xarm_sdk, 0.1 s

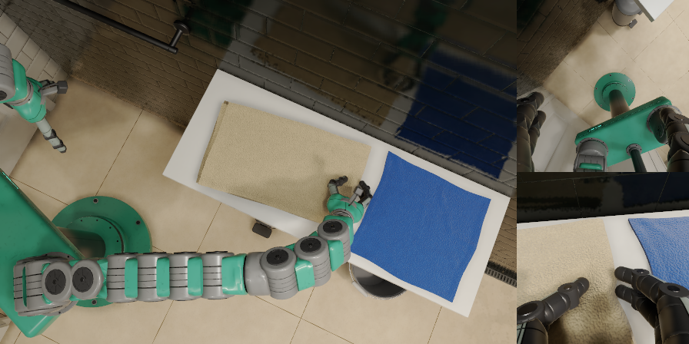R 843 -653 1035, 72 21 -66, 28 -96 0, 28, tips 0 -24 145, 12 21 146, -12 21 147. L 433 -52 1248, 0 0 -100, -50 -86 0, 126, tips 0 75 145, 12 -74 147, -12 -74 147. Camera 525 -603 2175, 14 14 -98, 69 -72 0
right.set_servo_cartesian([842.7, -653.4, 1034.8, -179.9, -49.0, 16.3])
right.set_gripper_position(189)
right.move_thumb(0.0, -24.0, 145.2)
right.move_index(11.5, 21.0, 146.4)
right.move_middle(-11.5, 21.4, 146.5)
left.set_servo_cartesian([433.2, -51.5, 1247.9, 180.0, 0.0, -30.2])
left.set_gripper_position(850)
left.move_thumb(0.0, 75.2, 145.4)
left.move_index(11.5, -74.1, 146.5)
left.move_middle(-11.5, -74.1, 146.5)

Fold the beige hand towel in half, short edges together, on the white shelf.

right.set_servo_cartesian([842.1, -650.1, 1035.9, -182.3, -49.3, 18.1])
right.set_gripper_position(135)
right.move_thumb(0.0, -20.0, 145.2)
right.move_index(11.5, 16.0, 146.4)
right.move_middle(-11.5, 16.4, 146.5)
left.set_servo_cartesian([433.1, -51.8, 1247.9, 180.0, 0.0, -30.2])
